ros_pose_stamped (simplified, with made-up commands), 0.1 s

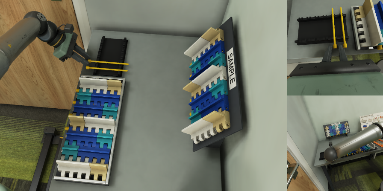R 277 691 850, 64 0 -77, 0 -100 0, 20. Base. Camera 568 16 1695, -5 53 -84, 99 10 0
pose: {position: {x: 0.2770, y: 0.6912, z: 0.8501}, orientation: {x: 0.940, y: 0.003, z: 0.342, w: 0.001}}
gripper: {position: 0.0203}
base: {forward: 0.0000, left: 0.0000, turn_left: 0.000}

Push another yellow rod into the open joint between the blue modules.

pose: {position: {x: 0.2786, y: 0.6914, z: 0.8438}, orientation: {x: 0.940, y: 0.003, z: 0.342, w: 0.000}}
base: {forward: 0.0000, left: 0.0002, turn_left: 0.000}
